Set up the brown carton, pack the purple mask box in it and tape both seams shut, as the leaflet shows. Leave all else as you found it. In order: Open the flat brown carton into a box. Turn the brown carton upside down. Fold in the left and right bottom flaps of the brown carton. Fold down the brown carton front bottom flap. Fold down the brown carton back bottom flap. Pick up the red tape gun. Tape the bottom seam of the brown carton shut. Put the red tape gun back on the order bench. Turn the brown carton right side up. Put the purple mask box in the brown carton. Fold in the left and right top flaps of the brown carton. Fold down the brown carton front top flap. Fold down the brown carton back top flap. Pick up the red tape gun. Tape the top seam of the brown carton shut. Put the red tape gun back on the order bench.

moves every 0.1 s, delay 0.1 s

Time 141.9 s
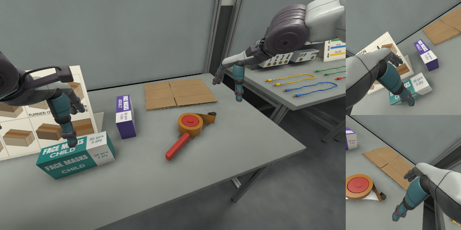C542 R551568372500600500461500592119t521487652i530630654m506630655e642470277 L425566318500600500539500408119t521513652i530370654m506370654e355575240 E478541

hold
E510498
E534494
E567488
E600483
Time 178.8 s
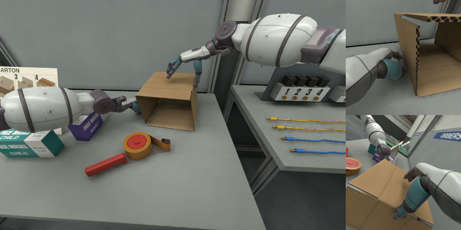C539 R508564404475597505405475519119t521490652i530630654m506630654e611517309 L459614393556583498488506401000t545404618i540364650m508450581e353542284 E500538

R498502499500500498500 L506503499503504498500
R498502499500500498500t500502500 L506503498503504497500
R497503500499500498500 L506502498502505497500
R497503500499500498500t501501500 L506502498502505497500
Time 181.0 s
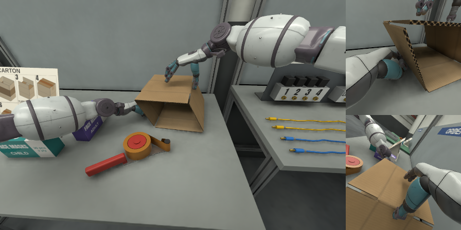C539 R506567404480598504404479519119t522490651i530630654m506630654e608516311 L466615393563577497474517405000t545404618i540364650m508450580e354553284 E500538

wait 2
R500500503 L501503498497497503500
R500499503 L500500497494493506500e501473506
R501497502t499502500 L499492498494490508500
R502496500 L498492498494489509500
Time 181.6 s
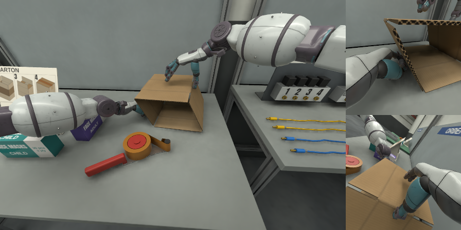C539 R506567404480598504404479519119t522490652i530630654m506630654e609515310 L465615391559580497480511403000t545404618i541363649m507450580e354547285 E500538

R502495500501500501500 L496493501496490508500i499501500
R503497501501500502500 L494496502497493507500
R503498502500500503500t501501501 L492498503499496507500
R503498502500500503500 L491497504500498507500t500500499i499500500
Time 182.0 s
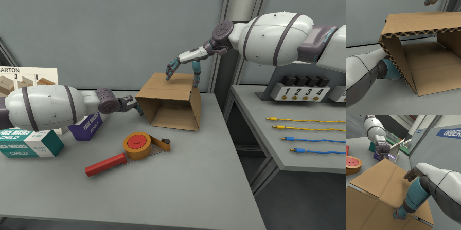C539 R507565404478598504404478519119t521491651i530630654m506630654e609516310 L463614392552586499492504400000t544404618i541364650m507450580e355541286 E500538

R503497500501500503500 L491498503500498507500
R502498500501500503500 L490498503500498506500
R502499500501500503500 L490499503500499505500
R503499501500500503500 L489500504501499505500
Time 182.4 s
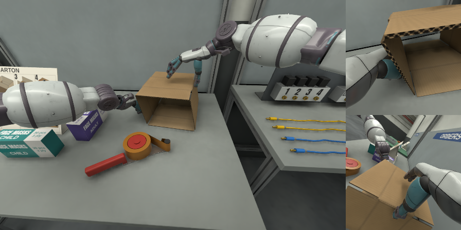C539 R508564405474596505405473519119t522491652i530630654m506630654e611518309 L458613393543590501495503400000t544404617i540364649m507450580e355539287 E500538

R503500501500500503500 L489500504501500505500
R503500501501500503500 L489500504
L492500503500500502500
R501500500500500501500
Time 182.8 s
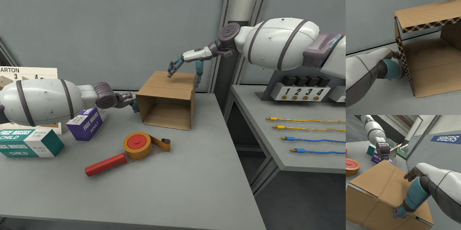C539 R509563405470595506407469518118t522491652i530630654m506630654e613520308 L454613395538592501495504400000t544404617i540364649m507450580e354538286 E500538

Rt501500500
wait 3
Rt500501500
R500499498 Lt500500501
hold
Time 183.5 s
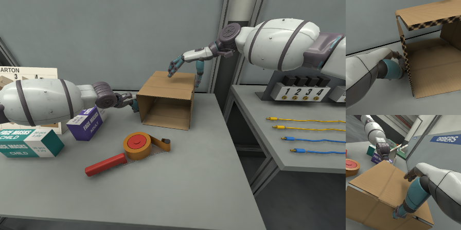C539 R509564405469595506407469518119t522491652i530630654m506630654e613520308 L453613395537593502495504400000t544404617i540364649m507450580e354538286 E500538

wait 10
Lt500500499
hold
hold
hold
hold
hold
Lt500501501
hold
hold
hold
hold
hold
hold
Lt501500501
hold
hold
hold
hold
hold
hold
Lt500500499
hold
hold
hold
hold
hold
hold
hold
Lt499499500
hold
hold
hold
Lt501501500
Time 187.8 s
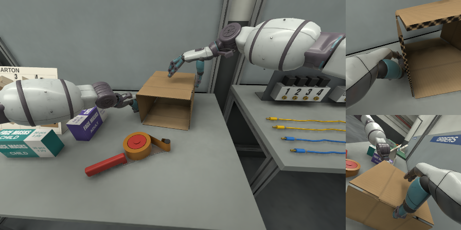C539 R509563405469595506407469518118t522491652i530630654m506630654e614520308 L453613395537593502495504400000t544404617i540364649m507450580e354538286 E500538

hold
hold
hold
hold
hold
Lt500500501
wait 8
Lt500500499
Rt500500499
hold
hold
hold
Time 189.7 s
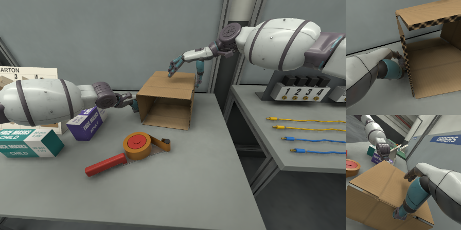C539 R509563405469595506407469518119t522491651i530630654m506630654e614520308 L453613395537593502495504400000t544404617i540364649m507450580e354538286 E500538

hold
hold
Lt500500501
hold
hold
hold
Rt501501501
hold
hold
hold
hold
Lt501500499
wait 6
Lt500500501
hold
R501500500 L502500500 B500501500
R503500499 L503500499 B500503500
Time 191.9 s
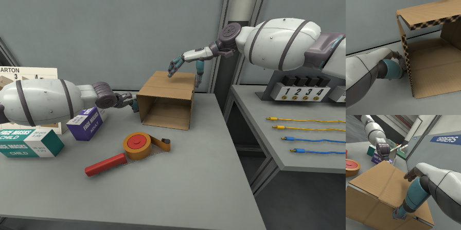C539 R509563405469595506407469518119t523490652i530630654m506630654e614520308 L453613395538593502495504400000t545404617i540364649m507450580e354538286 E500538

R505500499 L505500499 B501505500
R505500499 L506500499t500501500e503497504 B501506500
R507500500 L507500499 B501507500
R509500499 L509500499 B501508500
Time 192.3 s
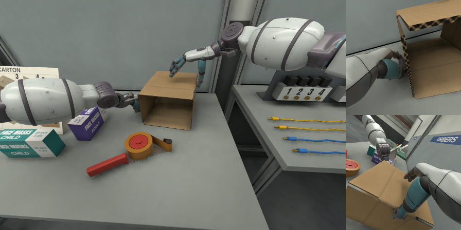C539 R511563404469595506407469518119t523490652i530630654m506630654e615520307 L456612395538593502495504400000t544404617i540364649m507450580e355537287 E500538

R510498499t500501500 L510499499 B501510500
R511500499 L511500499t499500500 B501511500
R512500499 L512500499 B502513500
R513500498 L513501498 B502514500
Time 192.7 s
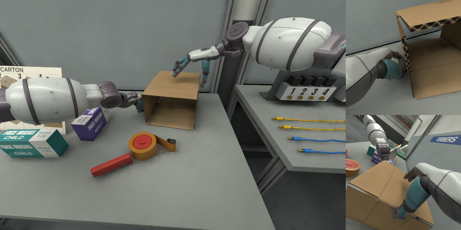C539 R516562404469595506407469518119t523490651i530630654m506630654e618520305 L460612394538593502495504400000t544405617i540364649m507450580e357537288 E500538

R514501498 L514501498t500499500 B502514500
R515500498 L514500498 B502514500
R516499498 L516499498e508498508 B502515500
R516500499 L517500498t501500500 B502516500
